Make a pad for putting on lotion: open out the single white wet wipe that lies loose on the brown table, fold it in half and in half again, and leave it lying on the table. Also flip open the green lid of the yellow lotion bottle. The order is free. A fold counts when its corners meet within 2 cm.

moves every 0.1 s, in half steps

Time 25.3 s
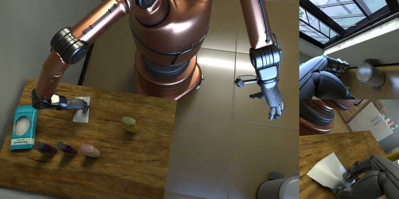C569 R413777348503600501599497510020t513523604i517555605m504556605r490551603e429676368 L591708325500600500442500582081t513510603i518411604m503411605r489410602e556626411

R500496500
R500494500i501499500r500499500
Rt500494500i501506500m500507500r500511500
R500496500t500491500i500510500m500509500r500516500
Ri500510500m500510500
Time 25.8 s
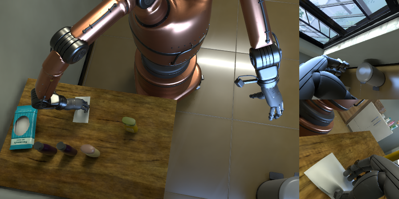C569 R413776348503600501599497510033t512516604i518562605m504562606r490562603e429675368 L591708325500600500442500582081t513510603i518411604m503411605r489410602e556626411

Rr500507499
Rr500502499
Rt500501500i500498500m500498500r500498500
R500502502500500504500
R498502502499500508500i500499500m500499500r500497500
R496500500497500510500t500506500i500498500m500499500
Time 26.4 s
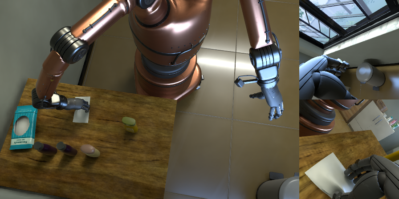C569 R412776348500600500600500510036t513515604i518564605m504564606r490564602e430674367 L591708325500600500442500582081t513510603i518411604m503411605r489410602e556626411

R498500500497500510500t500501500i500499500r500497500
R500502500499500510500t500504500i500497500m500498500r500495500
R500502500499500510500i500496500m500495500r500497500
R500500500499500508500t500504500i500498500m500498500r500497500
R502502500500500506500i500496500m500495500
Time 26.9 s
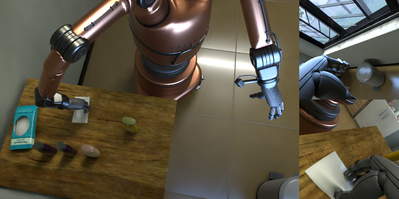C569 R412777348491600499599509510028t513519604i518560605m504560605r490559602e431670366 L591708325500600500442500582081t513510603i518411604m503411605r489410602e556626411

R506502500499500508500t500503500i500498500m500499500r500496500
R506500500499500510500t500504499i500498500m500499500r500496500
Rt500504499i500498500m500499500r500496500
Rr500497500
Rt500502500
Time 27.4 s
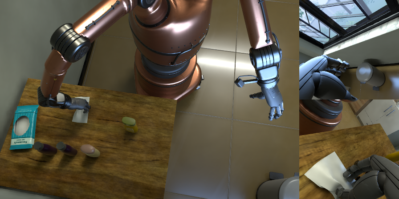C569 R413776348486599499599514510020t513524604i518557605m504557605r490554602e433667365 L591708325500600500442500582081t513510603i518411604m503411605r489410602e556626411

Rt500502500i500499500m500499500r500498500
Ri500499500
Rm500499500
Rr500499500
R498500500500500498500
R494496500501500488500t500499500r500501500
R488492499502500476500t500498500r500503500
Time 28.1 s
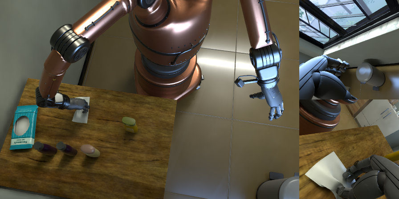C569 R412776348492600499599508510018t513525604i517556605m504556605r490552602e432669365 L591708325500600500442500582081t513510603i518411604m503411605r489410602e556626411

R482490499502500470500t500497501r500505500
R480492499502500470500t500500501r500499500
R482494499504500474500t500499500r500502500
R488498501501500482500
R494500502501500490500t500499500
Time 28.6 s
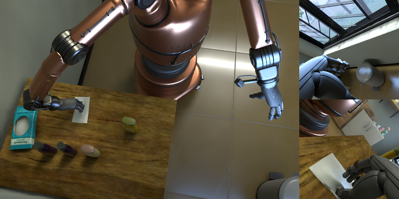C569 R408775348515599501598485510020t513523604i517556605m504556605r490556602e426685372 L591708325500600500442500582081t513510603i518411604m503411605r489410602e556626411

hold
hold
hold
R498504496500502498500
R496510494500500496500
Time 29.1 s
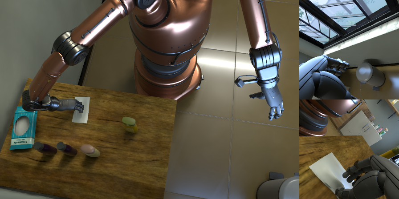C569 R408775347517599502598483509020t513523604i517556605m504556605r490556602e426688374 L591708325500600500442500582081t513510603i518411604m503411605r489410602e556626411

R498512498500500496500
R502510500500500500500t500498500i500502500m500502500r500502500
R504506500499500510500
R508506503497500518500t500495500i500504500m500504500r500504500
R510508503497500518500t500494500
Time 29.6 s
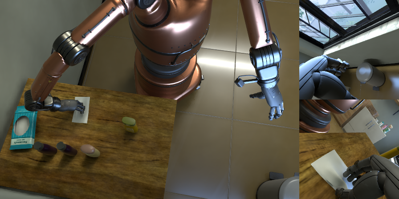C569 R409777347509600500599491509024t513522604i518558605m504559605r490559602e427686372 L591708325500600500442500582081t513510603i518411604m503411605r489410602e556626411

R510506503499500516500t500491500i500505500m500504500r500504500
R508506503499500510500r500503500
R506504502t500490500i500505500m500504500r500505500
R504504502t500491501
R504504502t500489501i500504500m500506500r500505500
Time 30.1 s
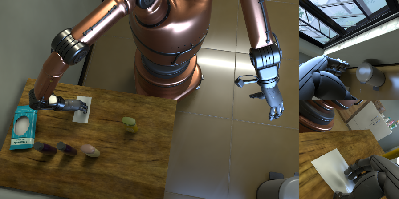C569 R410777347503600500600497509036t513515604i518564605m504564605r490565602e429679369 L591708325500600500442500582081t513510603i518411604m503411605r489410602e556626411

R504504500502500502500t500489501i500503500r500503500
R504504500m500503500
Rt500491500
hold
Rt500495500
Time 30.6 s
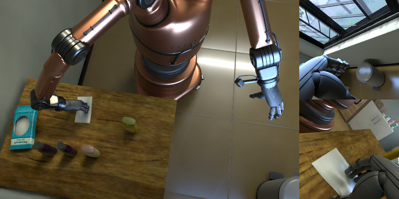C569 R411777347502600501600498509047t513507604i518566605m504567605r490567602e429677368 L591708325500600500442500582081t513510603i518411604m503411605r489410602e556626411

Rt500498500
Rt500498500i500502500m500501501r500502500
R498500502
R496496502t500504500i500499500m500499500r500499500
R496496500t500505500i500497500m500499500r500494500
Rt500507500
R502500502498500502500t500506500i500497500m500496500r500497500
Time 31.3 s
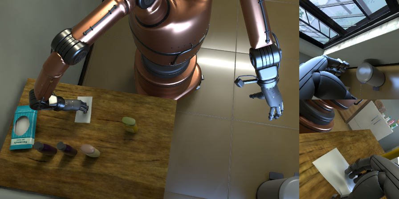C569 R410777347502600501600498509043t513510604i518565605m504567605r490564602e429678368 L591708325500600500442500582081t513510603i518411604m503411605r489410602e556626411

R504502502498500506500t500505500i500495500m500495500r500497500
R506500500499498508500t500504500m500495500
R506500500499500508500t500504500i500496500m500495500r500496500
R506502500500500504500t500504500i500497500m500496500
R506502500500500502500t500504500i500496500m500496500r500496500
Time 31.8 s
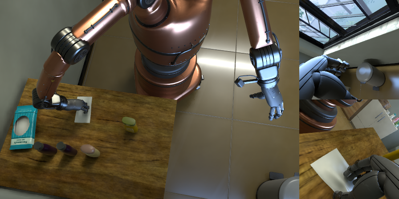C569 R412777348497600499600503509032t513516604i518560605m504561605r490560602e431674366 L591708325500600500442500582081t513510603i518411604m503411605r489410602e556626411

R504502500500500502500t500504500m500496500r500497500
R504500500500500504500t500504500i500496500m500496500r500496500e498490502 Le500500500
R504500500500500504500t500504500
R506500500500500506500t500504500i500497500m500496500r500496500
R506500500500500506500t500504500
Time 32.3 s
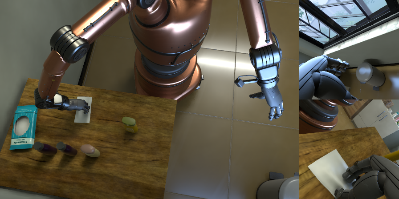C569 R413777348494600499599506510020t513522604i518554605m504555605r490555602e431671366 L591708325500600500442500582081t513510603i518411604m503411605r489410602e556626411

R504500500500500506500t500502499i500501500m500501500r500495500
Rt500504499i500499500m499500500r500495500
R500500500500500502500
Rm500499500
hold
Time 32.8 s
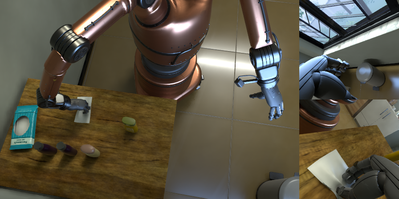C569 R413777348491600499599509510014t513526604i518553605m503553605r490549602e432669365 L591708325500600500442500582081t513510603i518411604m503411605r489410602e556626411

Ri500499500
R502500502500500504500t500501500
R504500502499500508500
R506500500499500516500r500499500
R506498500499500522500t500501500m500499500
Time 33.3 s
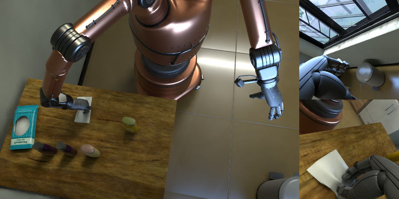C569 R414777348482598499598518509012t513527604i517551604m504553604r490548602e434666364 L591708325500600500442500582081t513510603i518411604m503411605r489410602e556626411

R506498500496500526500
R506500500496500526500
R504498500498500526500i500500501r500499500
R504498500498500526500t500501500
R504500500499500516500i500499500
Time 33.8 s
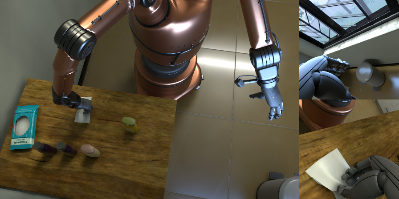C569 R415776348461592496592539509010t513528604i517550605m504552604r490547602e440657361 L591708325500600500442500582081t513510603i518411604m503411605r489410602e556626411

Rm500499501r500499500
Rt500501500
Rm500499500
Ri500499500r500499500
R498498500t499501500
R494494500501500490500t499499500i500501500m500501500r500502500
